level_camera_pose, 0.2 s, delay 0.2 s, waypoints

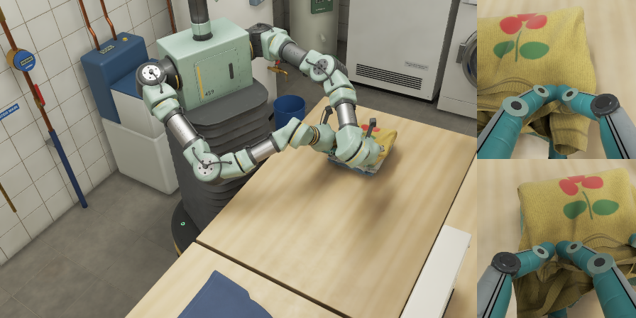R 243 1015 1225, 67 57 48, 38 30 -88, 4, tips 0 -10 148, 8 3 149, -10 7 147. L 329 1014 1158, 41 62 67, 91 -35 -23, 2, tips 0 7 147, 4 -3 148, -14 -6 146. Base. Camera 1900, -6 65 75, 100 9 0
R561754556567557548538530412004t500500500i500500500m500500500 L582753539541562567591465477002t500500500i500500500m500500500 B500500500

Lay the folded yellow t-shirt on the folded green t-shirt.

R561754556567558547537529412006t500516492i477489485m518488489 L582754539541562566590464477006t500485491i479512485m518508490
